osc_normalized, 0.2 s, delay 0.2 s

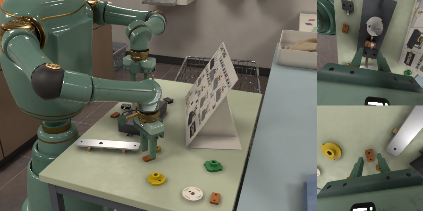R 516 -255 31, 0 0 -100, -77 64 0, 40. L 410 -37 151, 0 0 -100, 100 -6 0, 40. Base. Camera 814 -1149 662, -26 86 -44, 96 29 0

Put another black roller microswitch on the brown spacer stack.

[0.000, 0.000, 0.000, 0.000, 0.000, 0.000, 0.28, -0.003, -0.005, -0.028, 0.000, 0.000, 0.000, 0.48, 0.000, 0.000, 0.000]
